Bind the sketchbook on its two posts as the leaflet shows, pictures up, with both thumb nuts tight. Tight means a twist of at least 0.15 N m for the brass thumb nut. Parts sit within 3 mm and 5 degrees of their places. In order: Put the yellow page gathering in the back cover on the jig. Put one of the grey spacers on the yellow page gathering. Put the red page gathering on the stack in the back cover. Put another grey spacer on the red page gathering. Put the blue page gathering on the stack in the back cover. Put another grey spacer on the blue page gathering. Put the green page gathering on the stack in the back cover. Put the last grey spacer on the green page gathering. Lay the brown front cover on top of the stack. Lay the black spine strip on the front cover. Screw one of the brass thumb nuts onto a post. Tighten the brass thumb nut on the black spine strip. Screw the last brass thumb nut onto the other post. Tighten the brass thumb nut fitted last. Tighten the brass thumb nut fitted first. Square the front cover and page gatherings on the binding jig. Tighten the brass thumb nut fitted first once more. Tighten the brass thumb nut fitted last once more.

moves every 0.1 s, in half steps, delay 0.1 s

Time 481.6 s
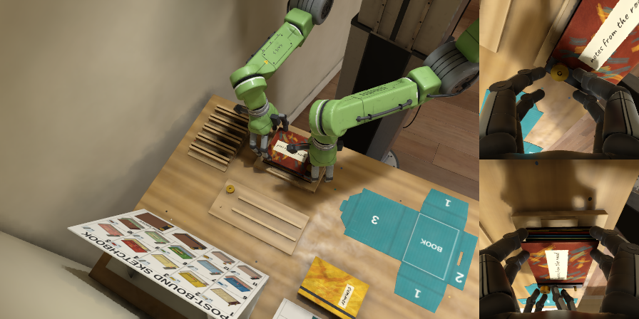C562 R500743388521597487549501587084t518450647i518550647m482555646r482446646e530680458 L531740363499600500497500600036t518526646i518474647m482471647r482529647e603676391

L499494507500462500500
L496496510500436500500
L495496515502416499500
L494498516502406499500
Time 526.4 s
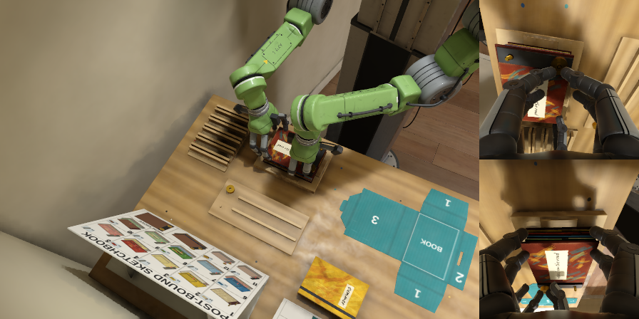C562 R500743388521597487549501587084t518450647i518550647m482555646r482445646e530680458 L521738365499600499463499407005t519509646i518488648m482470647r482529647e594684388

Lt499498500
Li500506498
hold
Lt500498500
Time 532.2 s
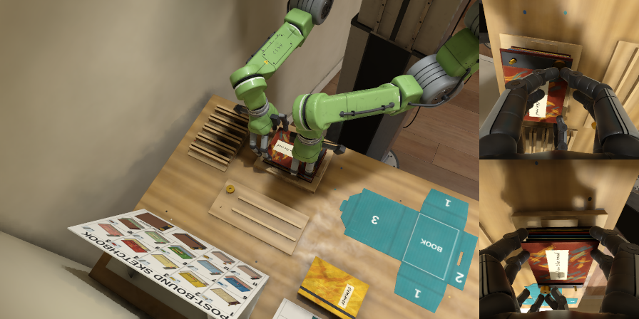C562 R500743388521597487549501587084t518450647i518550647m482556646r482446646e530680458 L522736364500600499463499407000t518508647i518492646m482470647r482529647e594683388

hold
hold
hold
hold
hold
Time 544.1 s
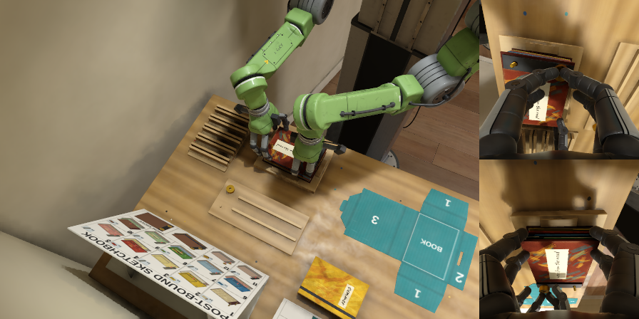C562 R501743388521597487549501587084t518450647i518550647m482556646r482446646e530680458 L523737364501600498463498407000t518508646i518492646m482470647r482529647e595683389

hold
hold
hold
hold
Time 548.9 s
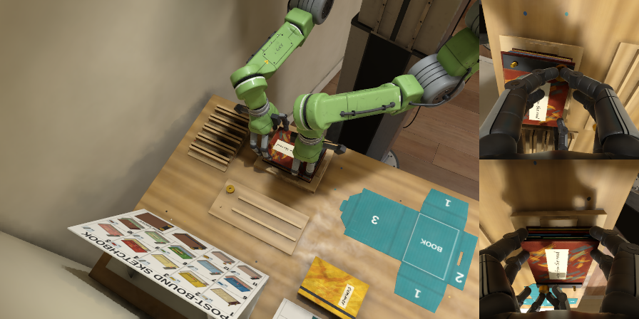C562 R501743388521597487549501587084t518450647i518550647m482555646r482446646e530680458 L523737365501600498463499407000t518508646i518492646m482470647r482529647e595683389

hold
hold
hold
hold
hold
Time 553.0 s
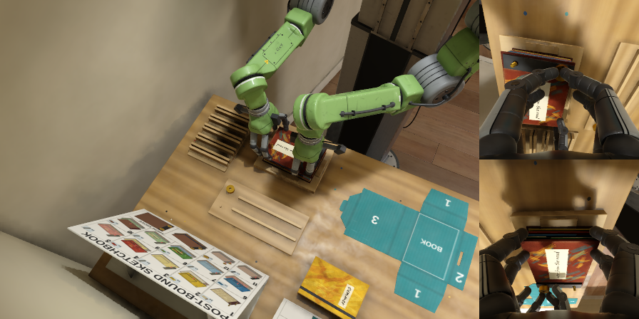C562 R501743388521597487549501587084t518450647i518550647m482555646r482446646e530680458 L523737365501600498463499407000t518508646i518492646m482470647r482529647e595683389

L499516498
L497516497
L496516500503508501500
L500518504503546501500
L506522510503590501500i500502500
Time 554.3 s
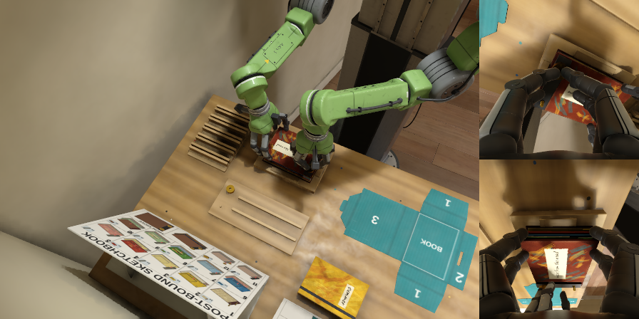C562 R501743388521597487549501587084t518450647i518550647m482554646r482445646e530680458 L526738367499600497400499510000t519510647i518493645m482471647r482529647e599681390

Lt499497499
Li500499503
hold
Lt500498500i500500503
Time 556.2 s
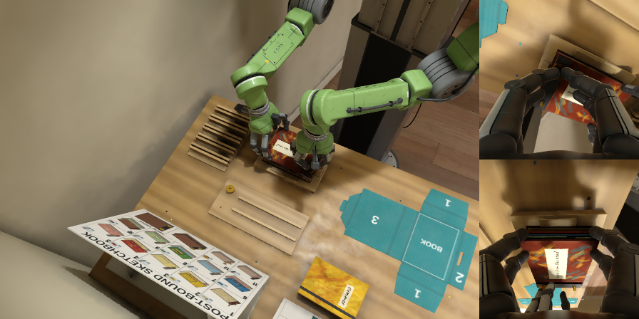C562 R501743388521597487549501587084t518450647i518550647m482555646r482445646e530680458 L526738367499600497400499510001t519509647i518493645m482471647r482529647e599681390

hold
hold
hold
hold
hold
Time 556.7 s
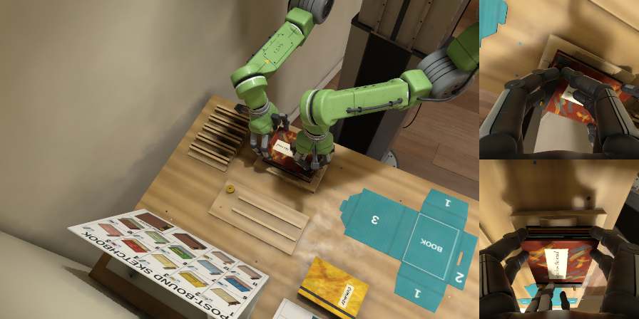C562 R501743388521597487549501587084t518450647i518550647m482555646r482445646e530680458 L526738367499600497400499510001t519509647i518493645m482471647r482529647e599681390

hold
Lt500497499
hold
Lt500498499
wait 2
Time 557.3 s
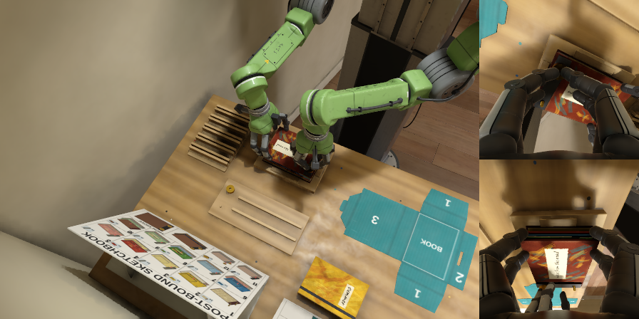C562 R501743388521597487549501587084t518450647i518550647m482555646r482445646e530680458 L526738367499600497400499510001t519509647i518493645m482471647r482529647e599681390

hold
hold
hold
hold
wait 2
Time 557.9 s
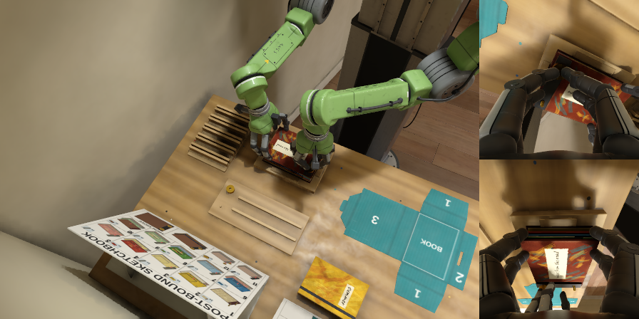C562 R501743388521597487549501587084t518450647i518550647m482555646r482445646e530680458 L526738367499600497400499510001t519510647i518493645m482471647r482529647e599681390

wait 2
Lt499497500
hold
Lt499497499
hold
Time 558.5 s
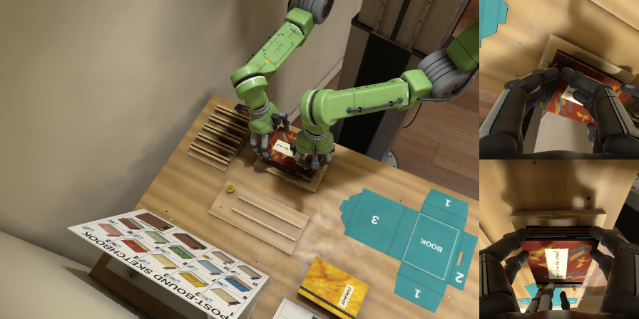C562 R501743388521597487549501587084t518450647i518550647m482555646r482445646e530680458 L526738367499600497400499510000t518509647i518492645m482471647r482529647e599681390

Lt500498499
hold
L504520500506502498500
L503514501
L503508501
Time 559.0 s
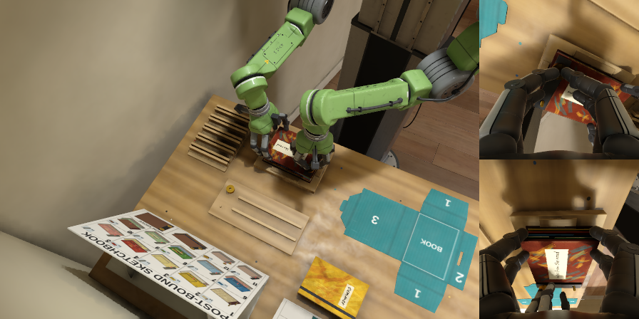C562 R501743388521597487549501587084t518450647i518550647m482555646r482445646e530680458 L526738367499600497401499510001t519509647i518492645m482471647r482529647e599681390

L504502500i500500501
L504498500
L504492500i500501500
L503490501
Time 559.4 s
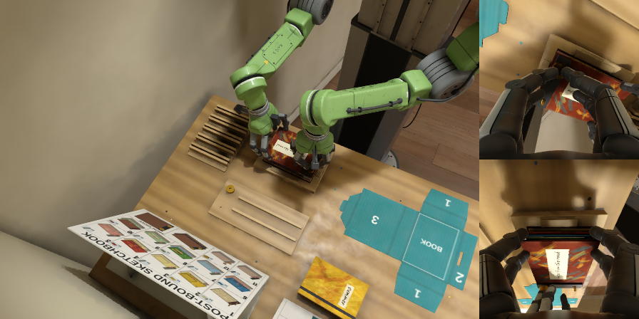C562 R500743388521597487549501587084t518450647i518550647m482556646r482447646e530680458 L526737367500600499401500511001t519508647i518492647m482471647r482529647e599681390

hold
Lt500501500
hold
hold
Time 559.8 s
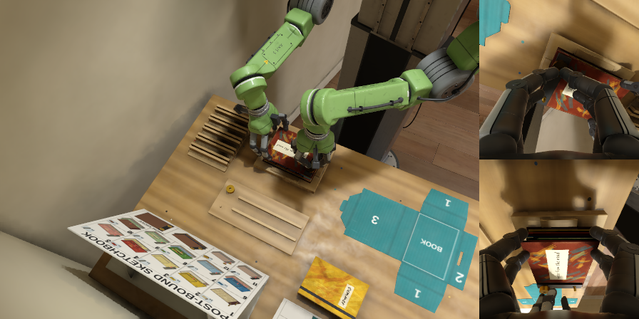C562 R500743388521597487549501587084t518450647i518550647m482556646r482446646e530680458 L526736367500600500401500511000t518508646i518492647m482471647r482529647e599680390

hold
hold
hold
hold
hold
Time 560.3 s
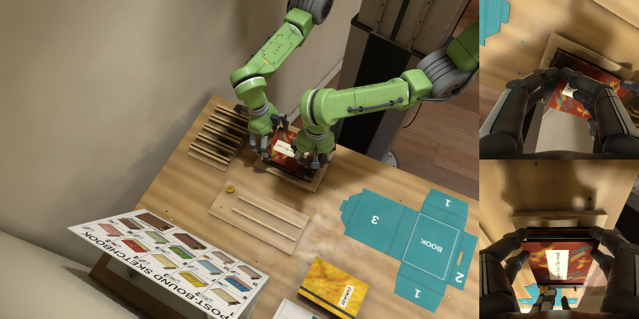C562 R500743388521597487549501587084t518450647i518550647m482556646r482446646e530680458 L526736367500600500401500511000t518508646i518492647m482471647r482529647e599680390

hold
hold
hold
hold
L502500499
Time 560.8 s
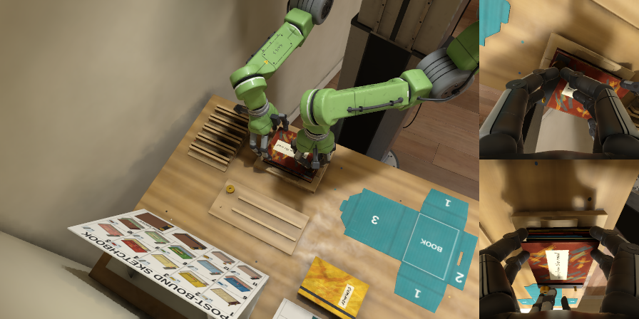C562 R500743388521597487549501587084t518450647i518550647m482556646r482446646e530680458 L526736367500600500401500511000t518508646i518492647m482471647r482529647e599680390

hold
hold
hold
hold
hold
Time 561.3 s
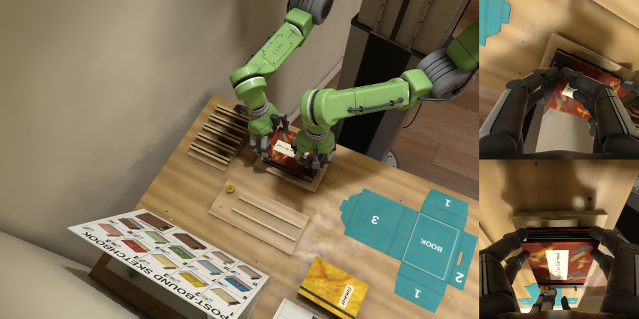C562 R500743388521597487549501587084t518450647i518550647m482556646r482446646e530680458 L526736367500600500401500511000t518508646i518492647m482471647r482529647e599680390

hold
hold
hold
hold
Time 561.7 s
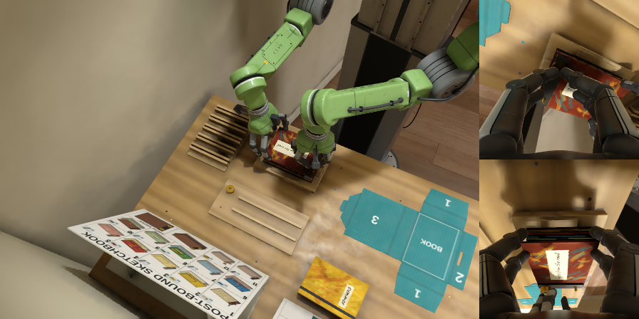C562 R500743388521597487549501587084t518450647i518550647m482556646r482446646e530680458 L526736367500600500401500511000t518508646i518492647m482471647r482529647e599680390

hold
hold
hold
hold
hold
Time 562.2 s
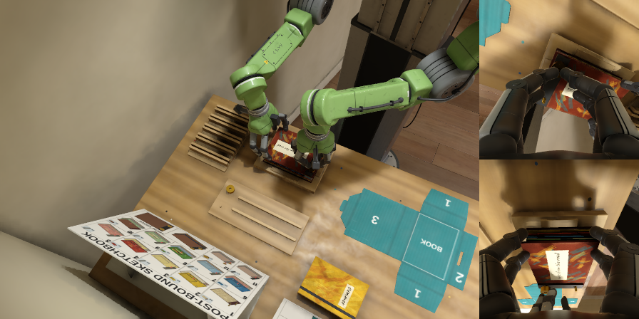C562 R500744388521597488549501587084t518450647i518550647m482556646r482446646e530680458 L526736367500600500401500511000t518508646i518492647m482471647r482529647e599680390

hold
hold
hold
hold
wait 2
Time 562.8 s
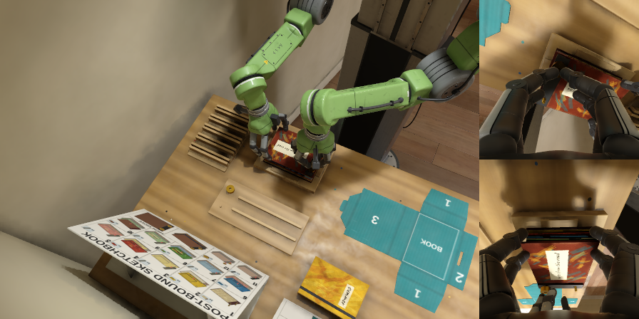C562 R500743388521597487549501587084t518450647i518550647m482556646r482446646e530680458 L526736367500600500401500511000t518508646i518492647m482471647r482529647e599680390

hold
L501504502
L503510501
L503514501
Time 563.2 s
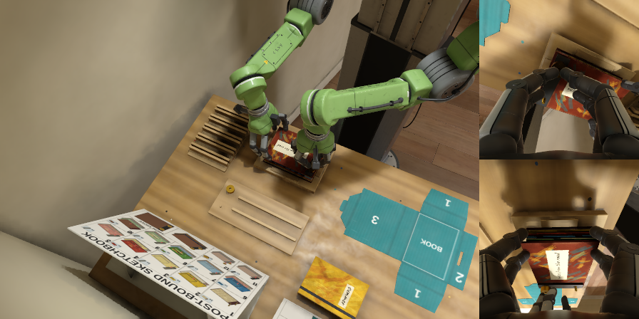C562 R500743388521597487549501587084t518450647i518550647m482556646r482446646e530680458 L526736367500600500401500511000t518508646i518492647m482471647r482529647e599680390

L504518500
L504522500
L506528500
L506532500t500500501
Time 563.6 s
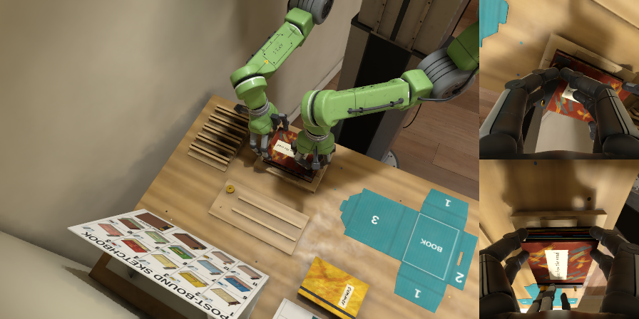C562 R500743388521597487549501587084t518450647i518550647m482555646r482445646e530680458 L526737367499600499401499511000t518508646i518492646m482471647r482529647e600681390

L507538501503502497500
L509540501503508497500
L513542501505516496500t500501502
L517544499505520496500
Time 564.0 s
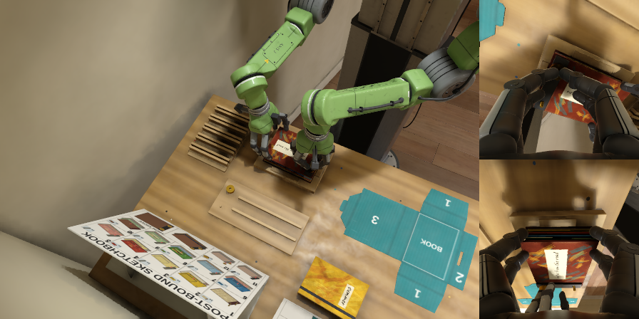C562 R501743388521597487549501587084t518450647i518550647m482554646r482445646e530680458 L526738367497600497401498514000t519507645i518492645m482471647r482529647e600681390

L518544501506520493500
L515542500506518493500
L515544500508516492500i500498504
L515544500508510492500t499499501
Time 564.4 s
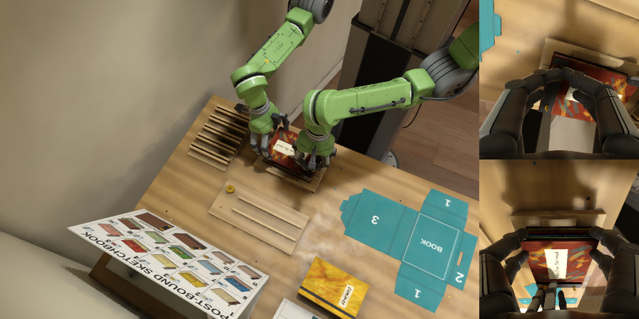C562 R501743388521597487549501587084t518450647i518550647m482554646r482445646e530680458 L526739366496600496404498526000t519508646i518496643m482471647r482529647e601681391

Lt499499501
Li500497504
Rm500496501r500505501
hold
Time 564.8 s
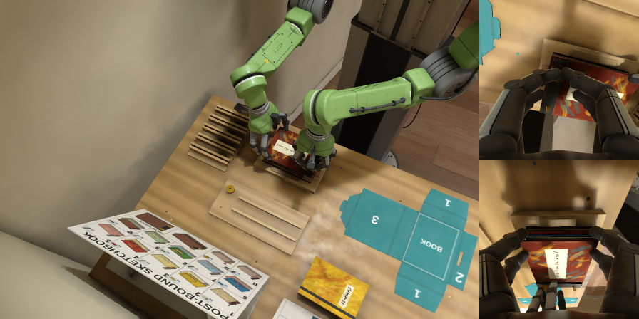C562 R500743388521597487549501587085t518450647i518550647m482555646r482445646e530680458 L526739366496600496404498529000t519509646i518495642m482471647r482529647e601681391

Lt499499501
Li500499504
hold
Li500500504
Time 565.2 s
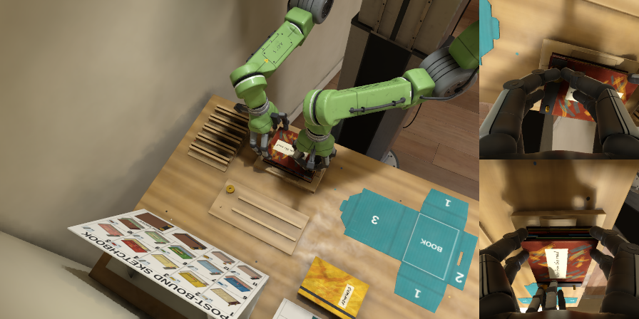C562 R500743388521597487549501587085t518450647i518550647m482555646r482445646e530680458 L526739366496600496404498529000t518509646i518495643m482471647r482529647e601681391

Lt500499501i500498504
L515544500i500498504
hold
hold
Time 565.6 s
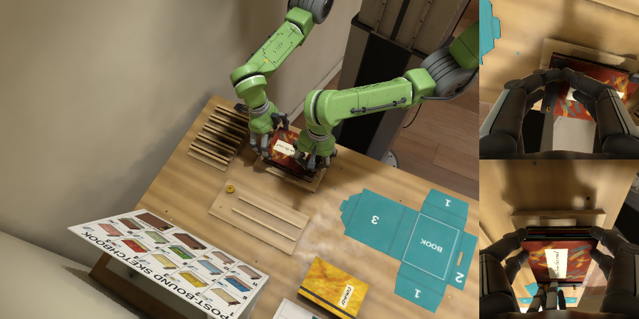C562 R501743388521597487549501587085t518450647i518550647m482555646r482445646e530680458 L526739366496600496404497529000t518509646i518495643m482471647r482529647e601681391

hold
Li500497504
Lt500499502i500496504
Li500496504
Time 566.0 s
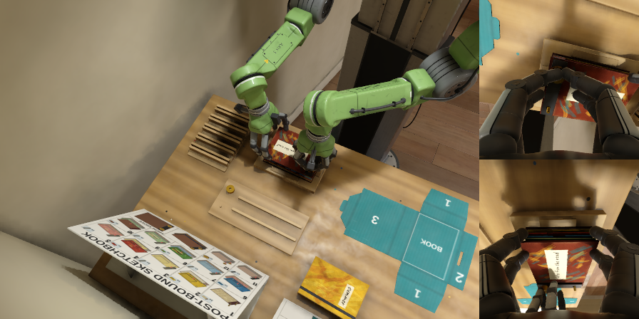C562 R501743388521597487549501587085t518450647i518550647m482555646r482445646e530680458 L526739366496600496404498529000t519509646i518497641m482471647r482529647e601681391

hold
Lt499494498i500495505
Lt499492497i500496505
hold
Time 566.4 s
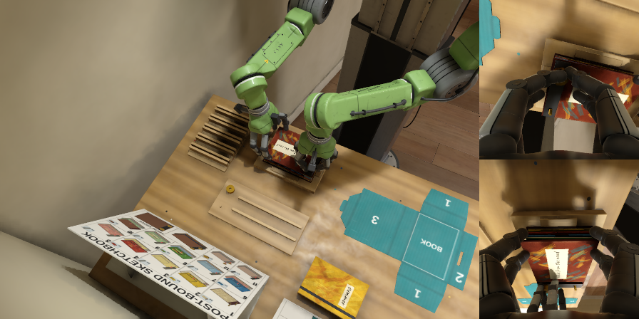C562 R500743388521597487549501587085t518450647i518550647m482555646r482446646e530680458 L527740366497600497404498529000t519514649i518502636m482471647r482529647e602682391

Li500495506
Lt499491496i500497505
L508524503
L508514503t499490496
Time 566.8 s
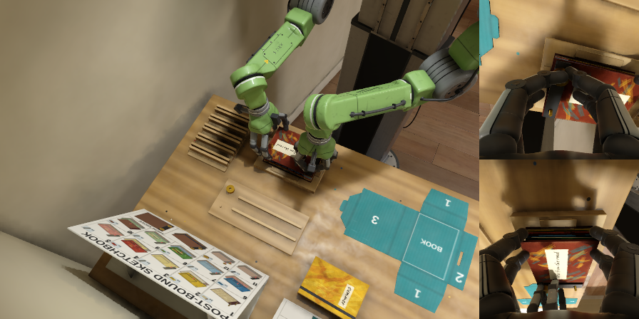C562 R500743388521597487549501587085t518450647i518550647m482555646r482446646e530680458 L527741366497600498404498529000t519514648i518503634m482471647r482529647e601682391

L508504503t499490497i500497505
L506496504
Rm500494501 L506492504i500496505
L504484505i500496505
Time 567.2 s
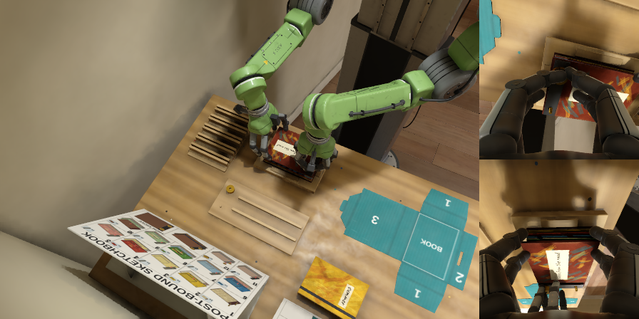C562 R500743388521597487549501587085t518450647i518550647m482556646r482447646e530680458 L527740366499600499404499529000t519513648i518501637m482471647r482529647e601681391

Rm500493501 L504480505502500499500i500496505
L504482505i500496505
L503490503t499498499i500497504
Lt500500499i500497503
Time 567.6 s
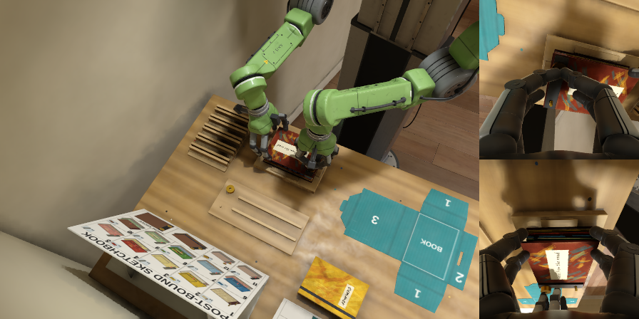C562 R500743388521597487549501587085t518450647i518550647m482555646r482446646e530680458 L527736367499600499404499529000t518507646i518494644m482471647r482529647e601680390

L502498499t500501500
L500500500
hold
Rm500494501
hold
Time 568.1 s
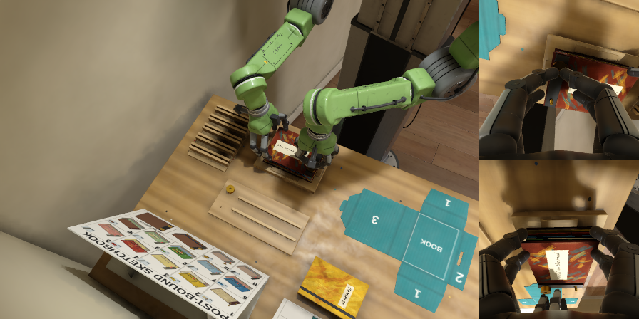C562 R500743388521597487549501587085t518450647i518550647m482556646r482446646e530680458 L528735367499600500404499529000t518508646i518492647m482471647r482529647e601680390

hold
hold
hold
hold
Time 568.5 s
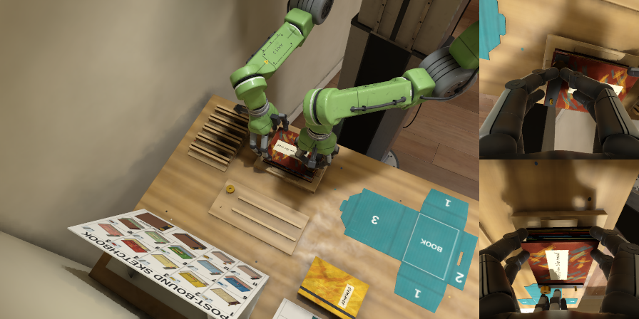C562 R500743388521597487549501587085t518450647i518550647m482556646r482446646e530680458 L528735367499600500404499529000t518508646i518492647m482471647r482529647e601680390

hold
hold
hold
hold
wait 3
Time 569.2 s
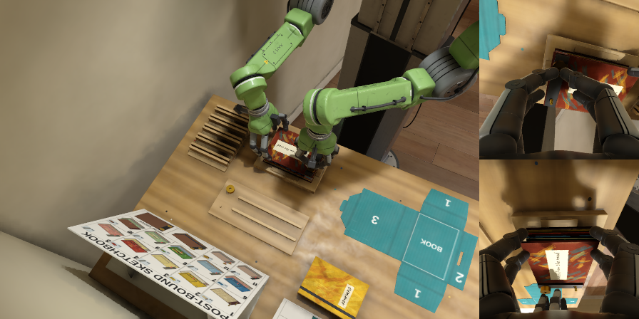C562 R500743388521597487549501587085t518450647i518550647m482556646r482446646e530680458 L528735367499600500404499529000t518508646i518492647m482471647r482529647e601680390

hold
hold
hold
hold
hold
